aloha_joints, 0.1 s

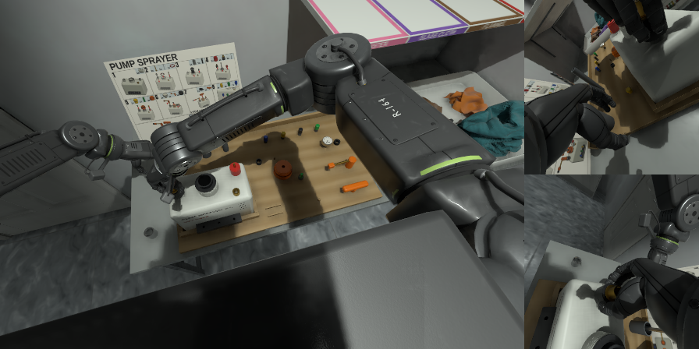R joints 86 6 -106 103 60 -53 48, 390 141 192, -7 -11 -99, 48 87 -13, 26, tips 13 20 104, 21 59 105, 5 60 105, -9 35 47, -18 34 43. L joints 73 52 -98 85 117 -45 -66, 513 209 131, 0 0 -100, -18 98 0, 49, tips 12 -8 104, 20 -69 105, 5 -70 105, -8 -34 55, -18 -33 50. Torso joints 851. Base. Head -15 61. Camera 117 -14 682, 46 -13 -88, -26 -97 0
[1.269, 0.911, -1.710, 1.478, 2.045, -0.794, -1.145, 0.61, 0.012, -0.008, 0.104, 0.020, -0.069, 0.105, 0.005, -0.070, 0.105, -0.008, -0.034, 0.055, -0.018, -0.033, 0.050, 1.495, 0.100, -1.847, 1.793, 1.046, -0.925, 0.836, 0.33, 0.013, 0.020, 0.104, 0.021, 0.059, 0.105, 0.005, 0.060, 0.105, -0.009, 0.035, 0.047, -0.018, 0.034, 0.043, 0.851, 0.000, 0.000, 0.000, -0.264, 1.068]

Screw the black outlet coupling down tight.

[1.270, 0.911, -1.710, 1.480, 2.044, -0.794, -1.143, 0.61, 0.012, -0.008, 0.104, 0.020, -0.070, 0.105, 0.005, -0.070, 0.105, -0.009, -0.034, 0.055, -0.017, -0.033, 0.049, 1.472, 0.011, -1.838, 1.818, 0.866, -1.265, 1.512, 0.15, 0.015, 0.040, 0.098, 0.019, 0.047, 0.102, 0.005, 0.048, 0.101, -0.009, 0.035, 0.047, -0.018, 0.034, 0.043, 0.850, 0.000, 0.000, 0.000, -0.264, 1.067]
